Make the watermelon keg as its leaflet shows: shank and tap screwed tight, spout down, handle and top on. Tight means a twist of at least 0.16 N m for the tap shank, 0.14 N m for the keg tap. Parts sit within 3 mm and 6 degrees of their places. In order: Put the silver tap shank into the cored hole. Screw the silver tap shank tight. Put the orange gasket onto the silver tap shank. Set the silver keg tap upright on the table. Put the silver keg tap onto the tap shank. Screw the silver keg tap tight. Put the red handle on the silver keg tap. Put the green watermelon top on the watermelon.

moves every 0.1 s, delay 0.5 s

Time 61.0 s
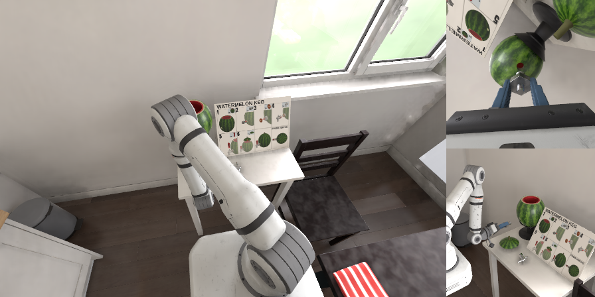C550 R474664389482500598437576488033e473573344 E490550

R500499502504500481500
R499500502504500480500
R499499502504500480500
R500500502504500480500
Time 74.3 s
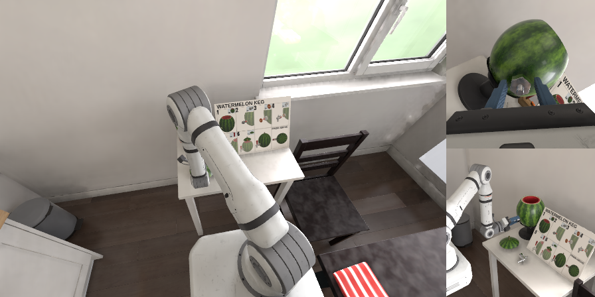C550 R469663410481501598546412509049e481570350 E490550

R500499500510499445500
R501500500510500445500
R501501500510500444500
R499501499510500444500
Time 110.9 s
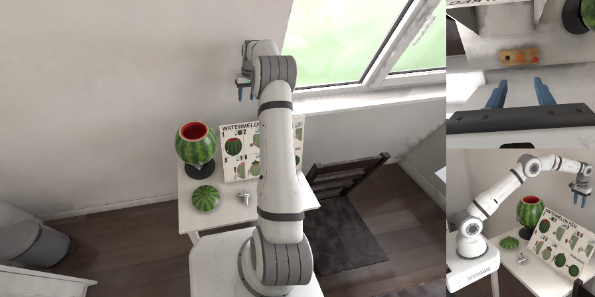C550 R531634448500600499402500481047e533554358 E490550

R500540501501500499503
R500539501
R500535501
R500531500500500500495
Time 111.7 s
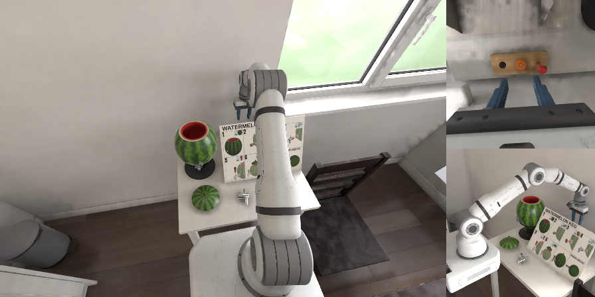C550 R531667449501600500402501481047e533568366 E490550

hold
hold
hold
hold
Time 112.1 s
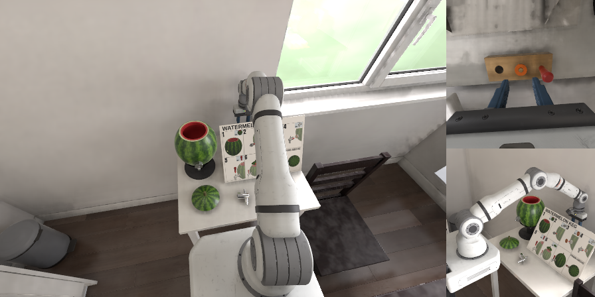C550 R531675449501600500402501481042e533571367 E490550

R500501500
R500503500
R500505500
R501506500
R501506500
R500506500
R500506500
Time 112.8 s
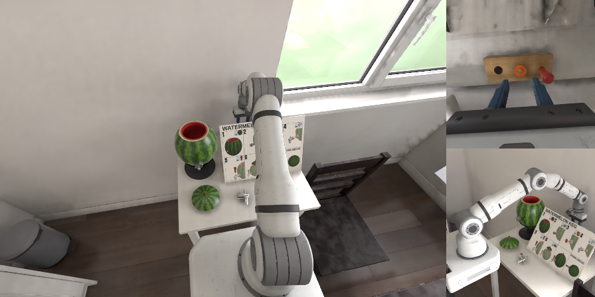C550 R531676449501600500402501481042e533572368 E490550

R500506500
R500506500
R500506500
R500506500
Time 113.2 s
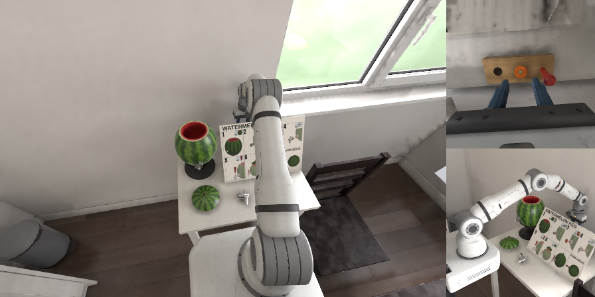C550 R531679449501600500402501481042e533574368 E490550

R501506501
R501506501
R500506500
R500506499
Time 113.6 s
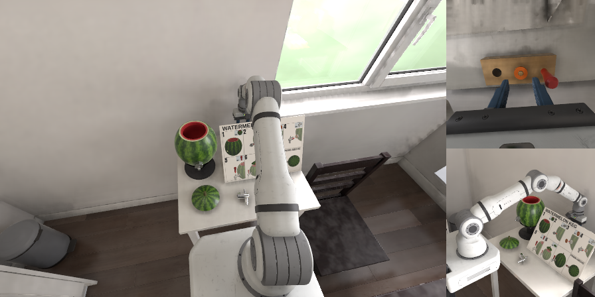C550 R531681449501600500402501481042e533575369 E490550

R500506499
R500506499
R500506499
R500506499
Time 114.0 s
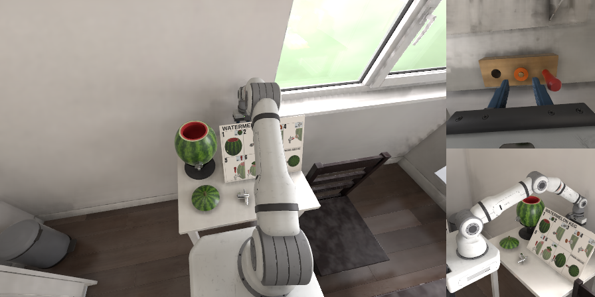C550 R531684450501600500402501481042e533577370 E490550

R500506500
R500505500
R500505500
R500505500
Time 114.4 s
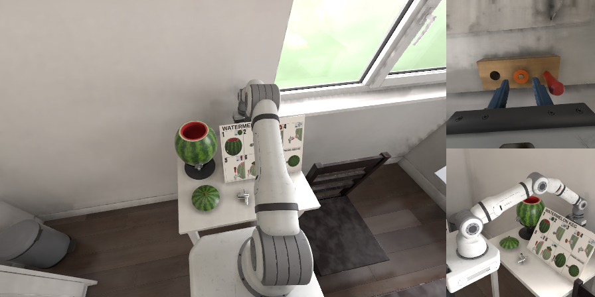C550 R531686450501600500402501481042e533578370 E490550

R500506500
R499506500
R499506500
R499505500
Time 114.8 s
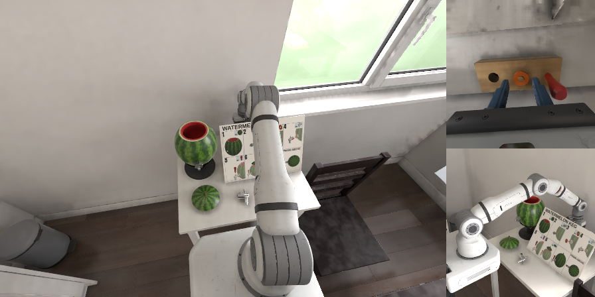C550 R531689449501600500402501481042e533580371 E490550

R500505500
R500504500
hold
R500501500
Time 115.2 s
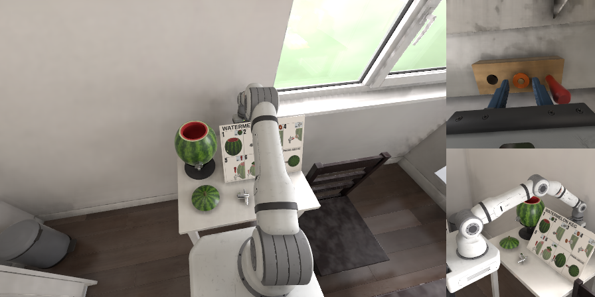C550 R531691449501600499402501481042e533582371 E490550

hold
hold
R501500500
R501501500
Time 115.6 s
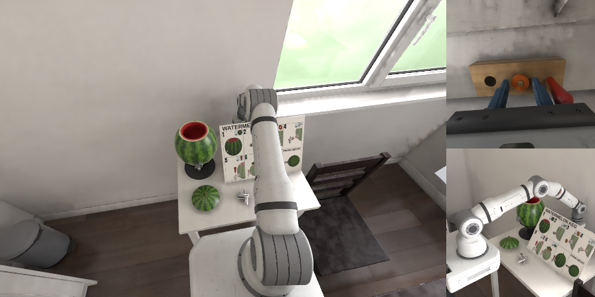C550 R531693450501600500402501481042e532583372 E490550

hold
hold
hold
R500499499500500500497
R500499499500500500497
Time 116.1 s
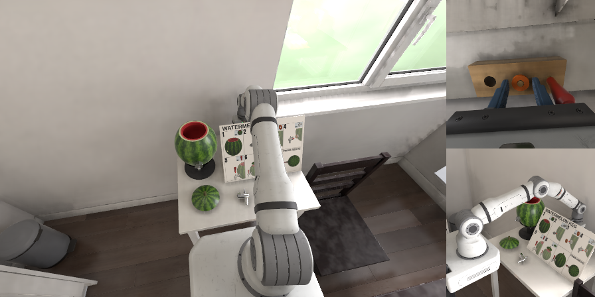C550 R531694450501600500402501481042e533584372 E490550

R500500500500500500497
R500500500500500500497
hold
R500499500500500500497
hold
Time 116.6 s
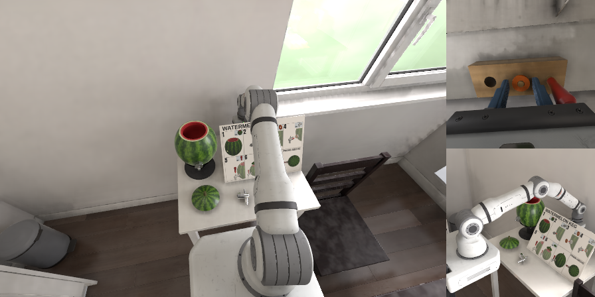C550 R531694450501600500402501481039e533584372 E490550

R500500500500500500497
hold
R500500499500500500497
hold
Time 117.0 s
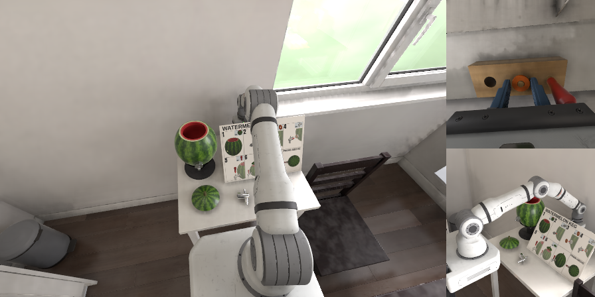C550 R531694450501600500402501481033e533584372 E490550

R500500500500500500497
R500500500500500500497
R500500500500500500497
R500500500500500500497
R500500500500500500497
R500500500500500500497
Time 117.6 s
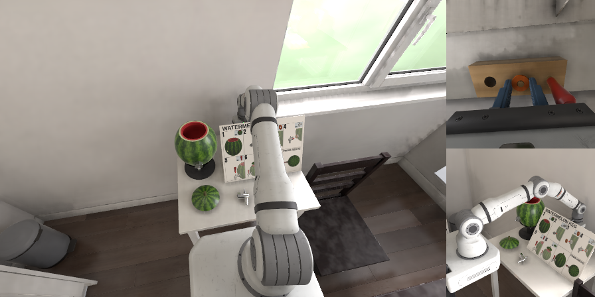C550 R531694450501600499402501481031e533584372 E490550

R500500500500500500497
R500499500500500500497
R500496500500501500497
R500494500500501500497
R500492499500500500497
R500493499500499500497
R500493500500500500497
R500493501
R500493501500500500497
R500493500500500500497
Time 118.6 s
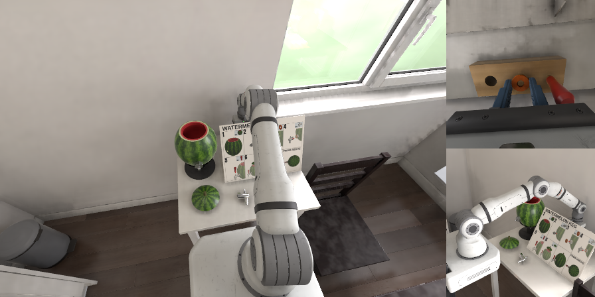C550 R531692450501600499402501482031e533582371 E490550

R500494499
R500494499
R500494499500500500497
R500493500
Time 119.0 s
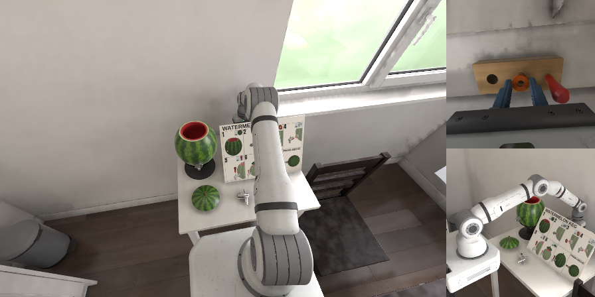C550 R531690450501600499402501482031e533581371 E490550

R500493500
R500493500
R500494499
R501496500
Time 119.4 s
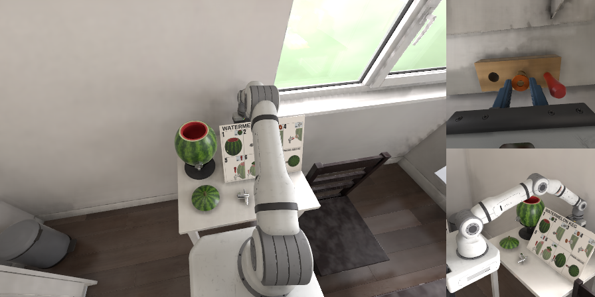C550 R531687450501600499402501482031e533579370 E490550

R501498500
hold
hold
R499490499
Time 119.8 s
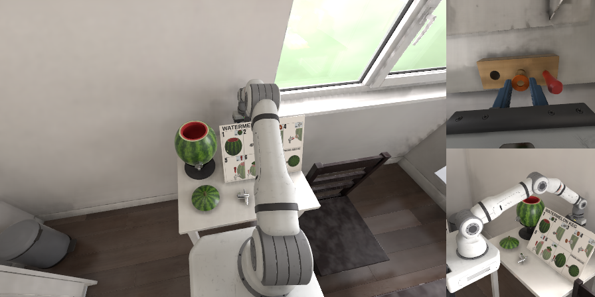C550 R531685450501600499402501482031e533578370 E490550

R499479499
R499465500
R500457501
R500451502
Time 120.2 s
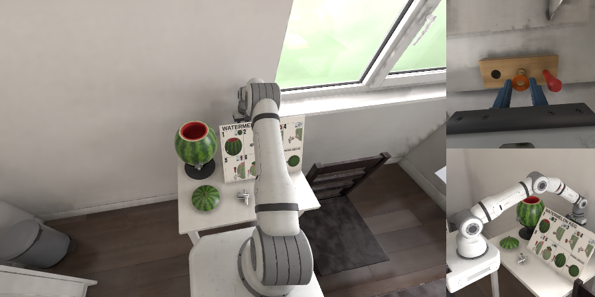C550 R531684450501600499402501482031e533577370 E490550

R500449501
R500449499
R500449497
R500449497500500501497
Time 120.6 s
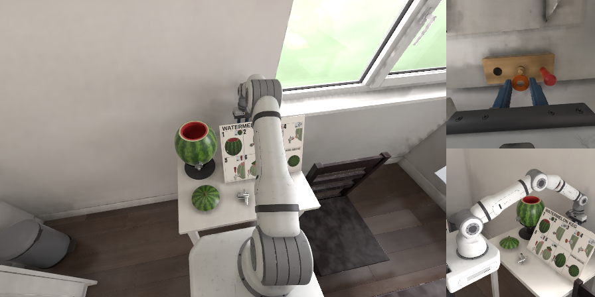C550 R531674450501600500402501482031e533570367 E490550

R501449497500500501497
R502454497
R501461497
R500472498
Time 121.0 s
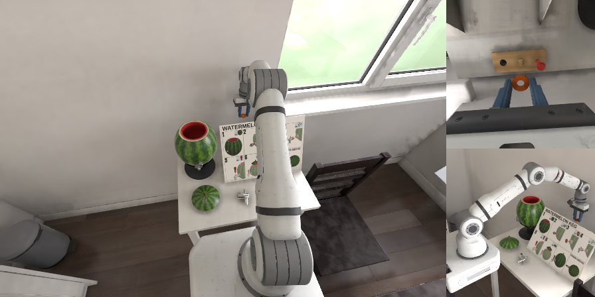C550 R531657450501600500402501482031e533563363 E490550

R500480498
R500489499500500500497
R500496499500500500497
R500499500500500500497
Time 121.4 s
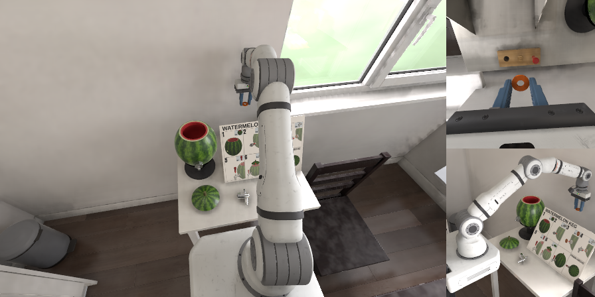C550 R531637449500600500402500482031e533554358 E490550

R500500500500500500497
R500500500500500500497
R500500499500500500497 B497500500
R500500499500500500497 B488500500
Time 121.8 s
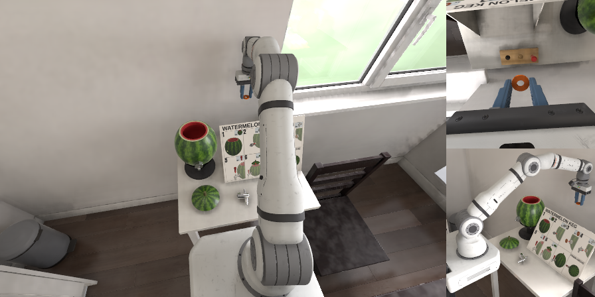C550 R531628448500600500402500482031e533551356 E490550

R501499499500500500497 B475500500
R501498497500500500497 B463500500
B453500500
B447500500
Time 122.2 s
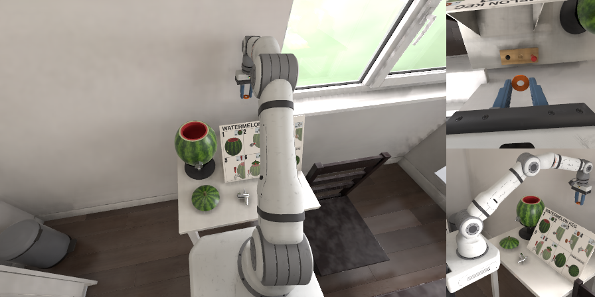C550 R531628448500600500402500482031e533551356 E490550

R500499499500500500497 B444500500
R500499499500500500497 B446500500
R500500500500500500497 B452500500
R500500501500500500497 B461500500
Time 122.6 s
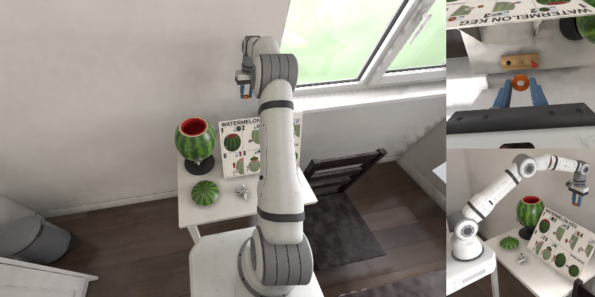C550 R532628448500600499402500482031e533551356 E490550

R500501502500500500497 B473500500
hold
R500501502500500500497
R499502502500500500497
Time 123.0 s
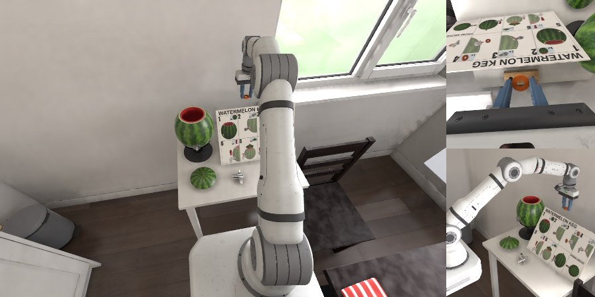C550 R531627448500600499402500482031e534551355 E490550

R500500499500500500497
R500498498500500500497
R500499500500500500497
hold
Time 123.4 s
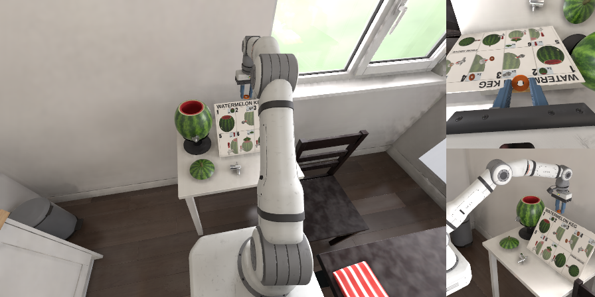C550 R531627448500600500402500482031e533551357 E490550

R500500500500500500497
R500499499500500500497
R500500500500500500497
R500500500500500500497
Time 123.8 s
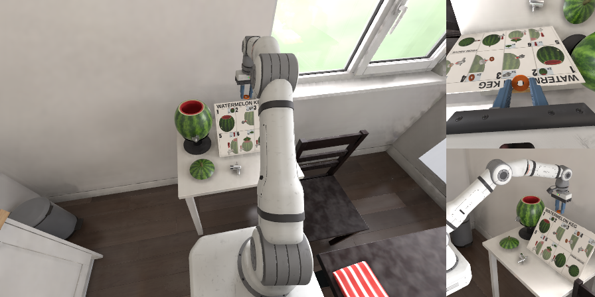C550 R531627448500600500402500482031e533551357 E490550

R500497495500500500497
R501492487501500500497
R501487474502500500500
R500484462504500500500
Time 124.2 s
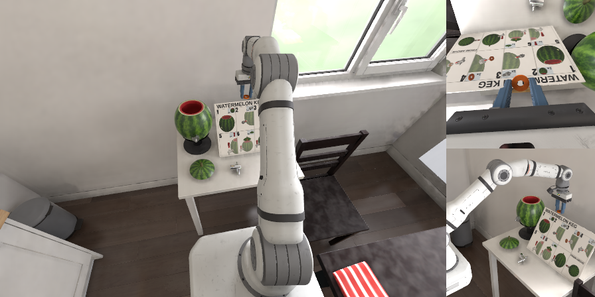C550 R531628448500600500402500482031e533551356 E490550

R500485453505499500500
R501489449506499500497
R501497449508499500500
R499506451509499500500
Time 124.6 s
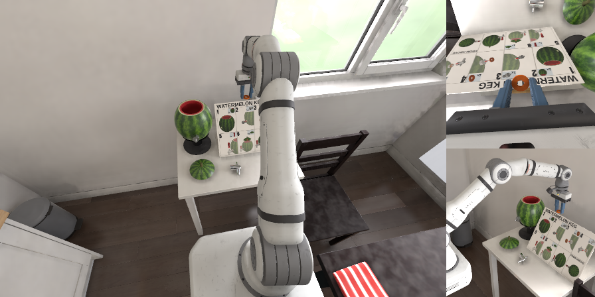C550 R532626445500600501402500482031e534545351 E490550

R497517456510499500500
R498528462510499500497
R497537470511499500497
R494542477512499500497
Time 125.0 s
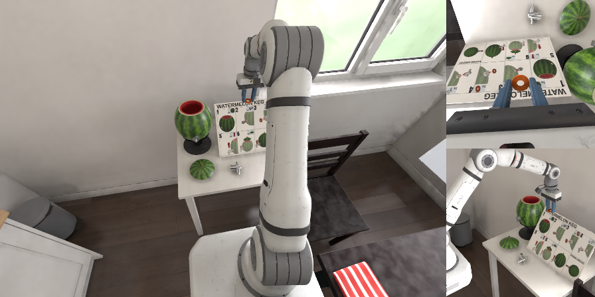C550 R532621426500600509402501481031e534527331 E490550

R488542483513498500497
R482539486515496501497
R478532488517495501497
R476524489518494502500
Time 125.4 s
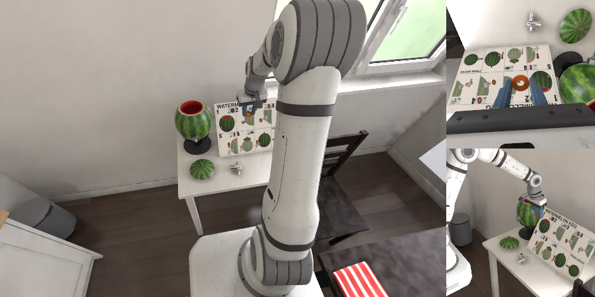C550 R531629410500597523402504480031e534519318 E490550

R474516492518494502500
R473510494517494502500
R473504497517494503497
R472499498518493503497
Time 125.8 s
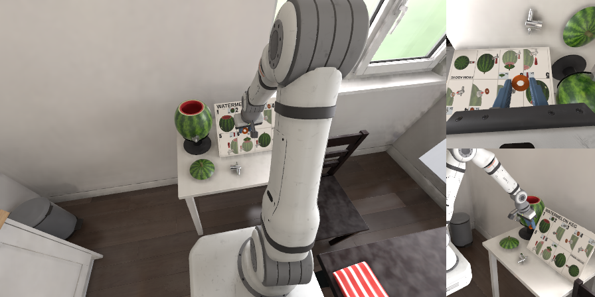C550 R526646403498591541403508478031e531520320 E490550

R471495500518493504500
R471492502517494504497
R470488504517494505497
R470485505517494505497
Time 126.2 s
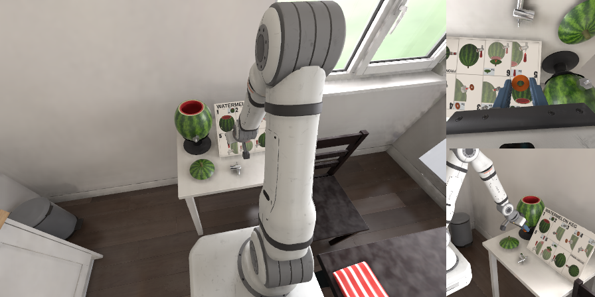C550 R517652400492580559404511473031e528522323 E490550

R467486506517494505497
R465490506517495505497
R465498505518498506497
R466507503518501506497
